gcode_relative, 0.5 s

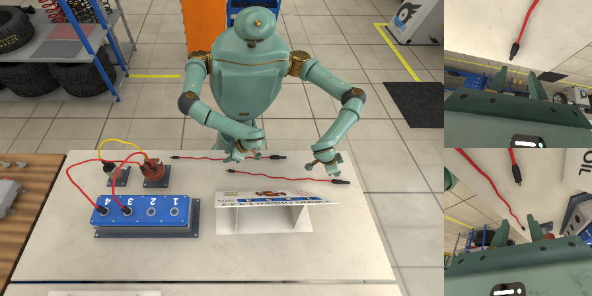R 494 -111 120, -10 -50 -86, 98 -18 -1, 38. L 560 373 121, -1 60 -80, -100 -1 1, 44. Base. Camera 980 -139 957, -54 1 -84, 0 100 1

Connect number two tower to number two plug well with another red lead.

T1 G91 G1 X19.0 Y27.6 Z-42.5 A-6.9 B1.4 C3.2 S38.1
T2 G91 G1 X12.1 Y47.9 Z-44.3 A6.6 B-0.1 C-3.6 S44.2
